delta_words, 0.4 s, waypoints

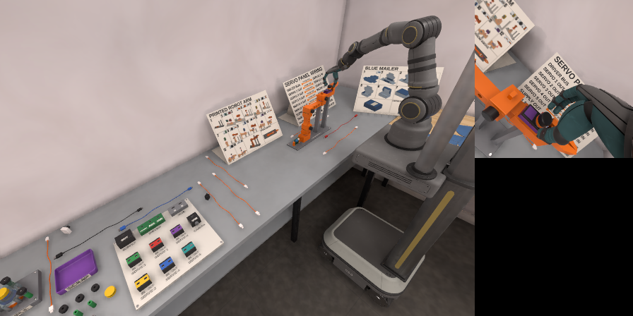R 472 504 1226, 0 100 0, -63 0 78, 35, tips 13 16 105, 20 63 105, 5 65 105. Base. Camera 785, -7 62 78, 99 11 0

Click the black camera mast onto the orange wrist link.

R left 1 up 29 close 1t500500500i500500500m500498500 B500500500
